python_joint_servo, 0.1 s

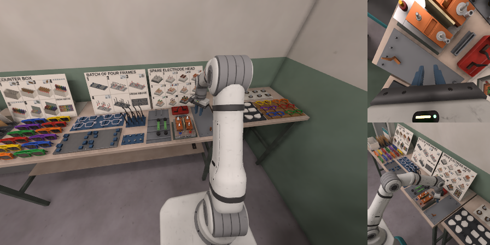R joints 7 31 93 1 56 42, 620 -70 78, 0 1 -100, 76 65 1, 24. Torso joints 405. Base. Camera 4 136 616, 70 -12 -70, -17 -99 0
arm.servo_j([0.128, 0.533, 1.631, 0.009, 0.976, 0.730])
arm.gripper.move(0.024)
torso.move(0.405)
base.move(0.000, 0.000, 0.000)

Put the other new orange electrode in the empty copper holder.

arm.servo_j([0.196, 0.434, 1.794, -0.001, 0.913, 0.415])
